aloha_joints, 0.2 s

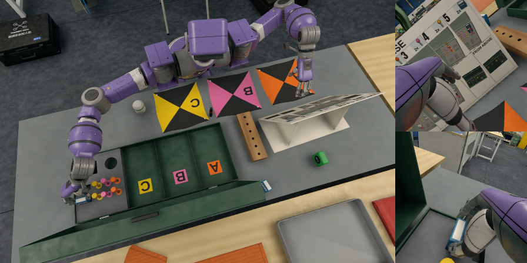R joints 130 83 -88 72 53 -76 93, 504 -693 74, 31 -3 -95, -8 -100 0, 45, tips 15 16 124, 23 77 125, 7 77 125, -10 43 56. L joints 123 117 -60 134 104 -72 11, 338 378 151, 0 0 -100, -98 17 0, 96, tips 15 12 123, 21 -106 124, 4 -106 125, -13 -107 122. Torso joints 257. Base. Camera 749 -231 1022, -36 11 -93, 33 94 -2
[2.155, 2.050, -1.044, 2.343, 1.821, -1.249, 0.185, 1.00, 0.015, 0.012, 0.123, 0.021, -0.106, 0.124, 0.004, -0.106, 0.125, -0.013, -0.107, 0.122, 2.269, 1.451, -1.539, 1.259, 0.919, -1.318, 1.619, 0.47, 0.015, 0.016, 0.124, 0.023, 0.077, 0.125, 0.007, 0.077, 0.125, -0.010, 0.043, 0.056, 0.257, 0.000, 0.000, 0.000]

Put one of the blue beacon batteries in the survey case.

[2.155, 2.049, -1.043, 2.343, 1.821, -1.250, 0.185, 1.00, 0.015, 0.012, 0.123, 0.021, -0.106, 0.124, 0.004, -0.106, 0.125, -0.013, -0.107, 0.122, 2.266, 1.451, -1.542, 1.259, 0.919, -1.317, 1.621, 0.49, 0.015, 0.016, 0.124, 0.023, 0.077, 0.125, 0.007, 0.077, 0.125, -0.010, 0.043, 0.056, 0.257, 0.000, 0.000, 0.000]
